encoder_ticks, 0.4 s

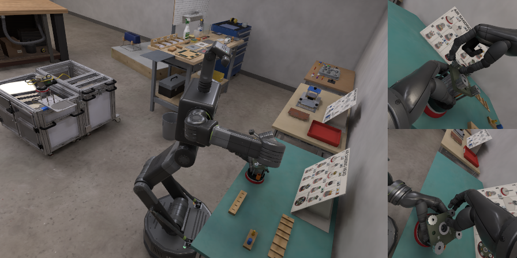R joints 98 20 -115 109 -121 39 -129, 405 50 948, 0 -1 -100, 57 82 -1, 26, tips 15 27 125, 24 68 126, 6 68 126, -10 40 66, -22 39 59. L joints -16 9 -18 110 68 -15 23, 387 16 895, 33 -94 -9, -94 -33 2, 57, tips -4 -10 124, 29 -86 128, 2 -77 132, -13 -118 118, -30 -109 99. Torso joints 347. Base. Camera 105 -1127 1840, -9 82 -56, 97 21 14
3165,2278,745,3289,673,2495,582,26,15,27,125,24,68,126,6,68,126,-10,40,66,-22,39,59,1868,2153,1840,3300,2820,1881,2309,57,-4,-10,124,29,-86,128,2,-77,132,-13,-118,118,-30,-109,99,347,0,0,2048

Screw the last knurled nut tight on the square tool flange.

3201,2273,695,3234,915,2359,241,27,15,26,125,23,68,126,6,68,125,-10,40,66,-21,39,59,1874,2165,1826,3297,2838,1900,2291,43,-1,-45,121,26,-66,128,3,-66,130,-14,-117,118,-31,-110,98,347,0,0,2048
